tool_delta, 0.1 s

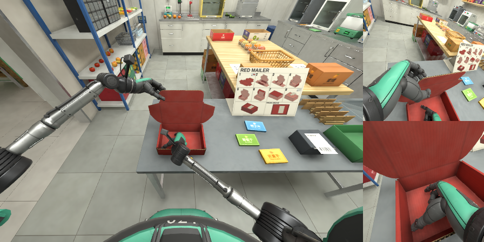R -63 569 371, -57 75 33, 58 8 81, 69, tips 15 -12 123, 15 101 125, 6 43 74, -10 40 66, -21 39 59. L -83 330 460, 77 63 -9, -3 -10 -99, 36, tips 15 -21 124, 21 -72 125, 4 -72 125, -12 -72 121, -28 -75 110. Base. Head 0 44. Camera 587, 0 74 67, 100 0 0

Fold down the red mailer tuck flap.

R492499507504498503485t500500500i496490501m500500500r499500500l500501500 L499499500500500500491t500496500i500504500m500505500r500504500l500504500 B500500500
